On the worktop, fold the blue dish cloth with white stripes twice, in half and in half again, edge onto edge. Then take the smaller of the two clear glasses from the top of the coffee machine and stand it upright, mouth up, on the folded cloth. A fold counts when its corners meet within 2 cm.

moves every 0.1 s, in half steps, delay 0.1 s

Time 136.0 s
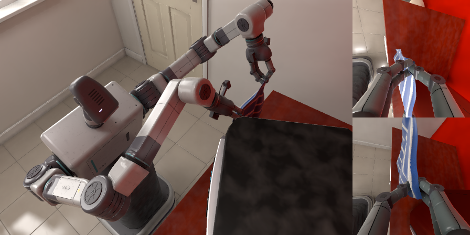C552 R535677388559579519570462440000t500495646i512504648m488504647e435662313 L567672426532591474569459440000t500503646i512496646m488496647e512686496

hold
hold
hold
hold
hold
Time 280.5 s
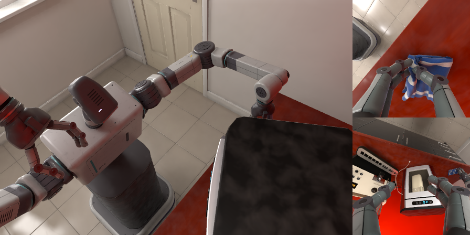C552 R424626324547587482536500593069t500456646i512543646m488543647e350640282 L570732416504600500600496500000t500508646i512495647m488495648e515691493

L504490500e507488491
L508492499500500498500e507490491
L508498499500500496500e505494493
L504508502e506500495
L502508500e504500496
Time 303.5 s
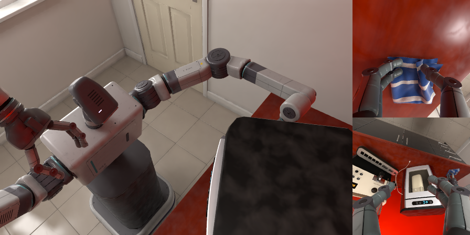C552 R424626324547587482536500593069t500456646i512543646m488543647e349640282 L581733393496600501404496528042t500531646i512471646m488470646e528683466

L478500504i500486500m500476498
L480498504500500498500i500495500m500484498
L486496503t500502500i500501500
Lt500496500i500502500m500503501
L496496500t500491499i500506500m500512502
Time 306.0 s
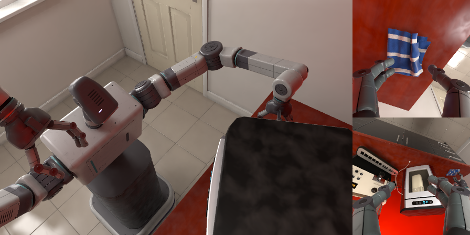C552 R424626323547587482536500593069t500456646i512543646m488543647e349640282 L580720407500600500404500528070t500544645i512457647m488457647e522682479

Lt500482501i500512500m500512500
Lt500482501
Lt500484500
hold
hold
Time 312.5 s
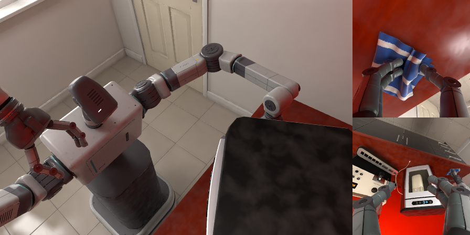C552 R424626324547586482536500593069t500456646i512543646m488543647e349640282 L574734401502600500400502498035t500527645i512475646m488474646e523686480

L506486497
L510496497
L506506499
L500508500
L498504500
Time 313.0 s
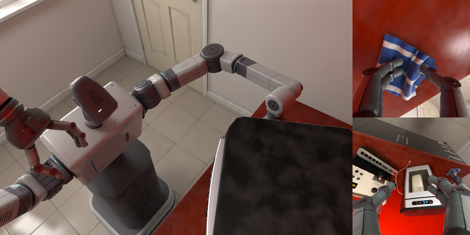C552 R424626323547587482536500593069t500456646i512543646m488543647e349640282 L576733401502600500400502498035t500527645i512475646m488474646e523685479

hold
hold
hold
Lt500519500
hold
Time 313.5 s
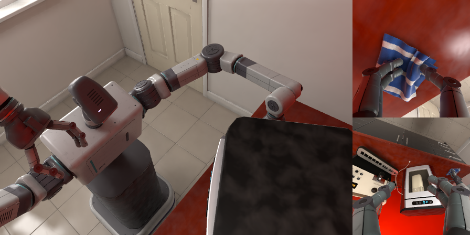C552 R424626324547587482536500593069t500456646i512543646m488543647e349640282 L576734401502600500400502498035t500527646i512475646m488474646e523686479

hold
L496500500
hold
hold
hold
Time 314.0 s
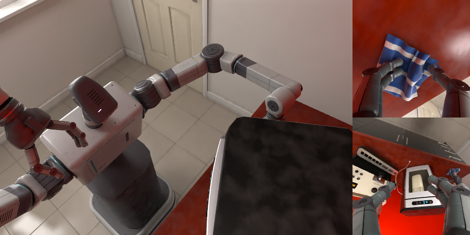C552 R424626324547587482536500593069t500456646i512543646m488543647e349640282 L576734400502600500400502498052t500544645i512475646m488475646e523686479

hold
hold
L496474500e501486494
L494450503500498500500
L492442503500488500500
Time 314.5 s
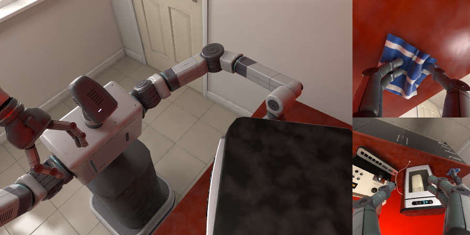C552 R424626324547587482536500593069t500456646i512543646m488543647e349640282 L576731401502600500400502498053t500545645i512475646m488475646e523685479

L490456505500472500500
L494472503500448500500
L494484503500426500500
L494490503500412500500
Re502502500 L492492505500412500500e500494498
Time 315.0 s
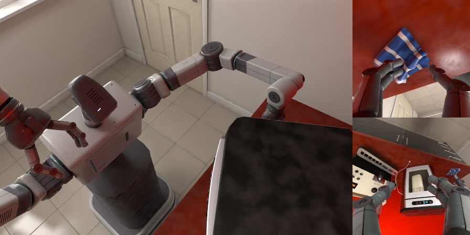C552 R424626323547587482536500593069t500456646i512543646m488543647e349640282 L575723402502600500411502455053t500545645i512475646m488475646e523683479

L492494505498410500500e498494500
L490494505498410500500e498494500
L490494505500410500500
L490494505500410500500
L491496507500410500500
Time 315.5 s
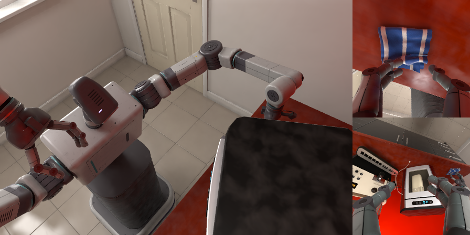C552 R424626324547587482536500593069t500456646i512543646m488543647e349640282 L573722403501600501472501404053t500545645i512475646m488475646e522682480

L491496507498410500500
L490496505498414500500
L492496505500422500500
L494496503500442500500e500492496
L494496501500462500500
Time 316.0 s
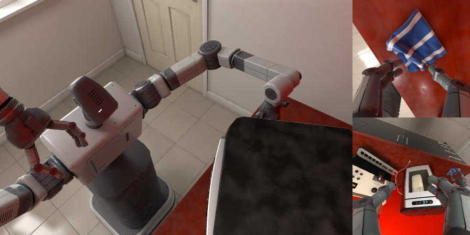C552 R424626324547587482536500593069t500456646i512543646m488543647e349640282 L572722404500600501546500411053t500545645i512475646m488475646e521683482

L494496501500482500500
L496498500500494500500
hold
hold
L496496502500482500500
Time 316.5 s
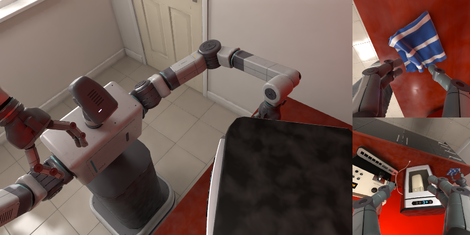C552 R424626324547587482536500593069t500456646i512543646m488543647e349640282 L571722404500600500556500417053t500545645i512475646m488475646e521682482

L494496505500460500500
L492496505500438500500
L490496505500424500500
L491498507500414500500
L491498507500412500500
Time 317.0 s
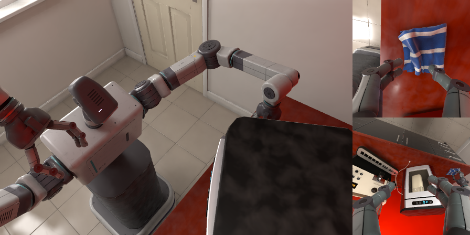C552 R424626324547587482536500593069t500456646i512543646m488543647e349640282 L570722406500600500589500454053t500545645i512475646m488475646e521683483

L491498507500414500500e496496502
L488498505500414500500
L491496507500414500500
L491498507500412500500
L493498507500412500500
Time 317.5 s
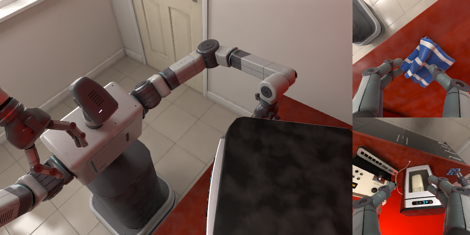C552 R424626323547587482536500593069t500456646i512543646m488543647e349640282 L568723407500600500595500531053t500545645i512475646m488475646e519684485

L492498505500414500500
L492498505500420500500e498496500
L492498505500426500500
L492496503500444500500
L494498503500462500500
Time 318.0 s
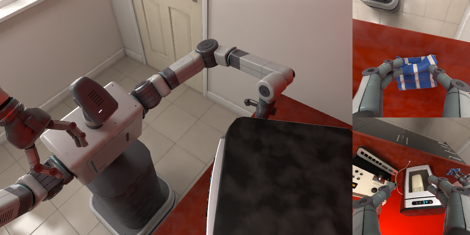C552 R424626324547587482536500593069t500456646i512543646m488543647e349640282 L567723409500600500550500587053t500545645i512475646m488475646e518684487

L496498502500482500500
hold
hold
Lt500490500i500489500m500489500
Lt500480500i500485500m500485500
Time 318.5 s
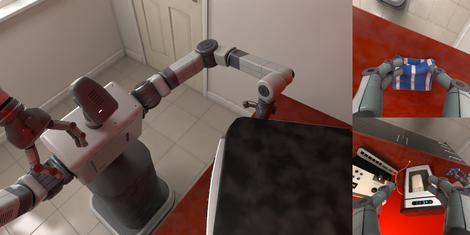C552 R424626324547587482536500593069t500456646i512543646m488543647e349640282 L567723409500600500539500592053t500545645i512474646m488474646e518685487

Lt500481500i500486500m500487500
hold
hold
Li500499500
Lm500499500
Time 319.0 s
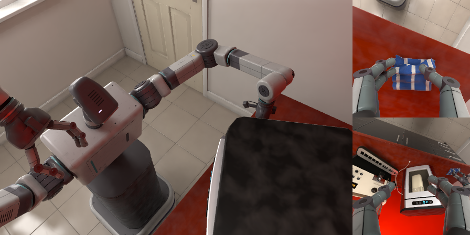C552 R424626324547587482536500593069t500456646i512543646m488543647e349640282 L567723409500600500539500592048t500525646i512459646m488460646e518685487

hold
hold
L506506503500510500500
L517516509500520500500
L519524510500522500500
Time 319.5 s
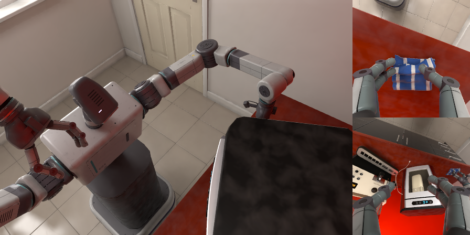C552 R424626324547586482536500593069t500456646i512543646m488543647e349640282 L568725409500600500544500590048t500524646i512459646m488459646e518685487

L515524509500518500500
L509526505500512498500
L502524502
L498514502
hold
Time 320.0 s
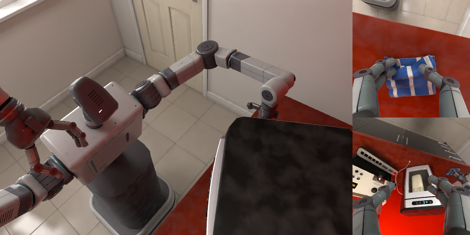C552 R424626324547587482536500593069t500456646i512543646m488543647e349640282 L571732411500600500554500584048t500524646i512459646m488459646e518687488

L498496500500500500500
hold
hold
L496504498
L496510498
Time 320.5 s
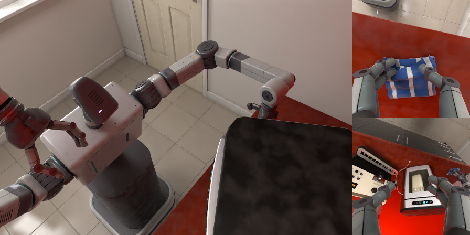C552 R424626324547587482536500593069t500456646i512543646m488543647e349640282 L572732411500600500554500584048t500524646i512459646m488459646e518687488

L496508500
hold
hold
Lt500510500
hold
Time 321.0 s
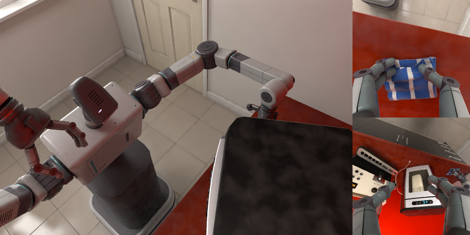C552 R424626324547587482536500593069t500456646i512543646m488543647e349640282 L571734411500600500554500584048t500524645i512459646m488459646e518688488

hold
hold
hold
hold
hold
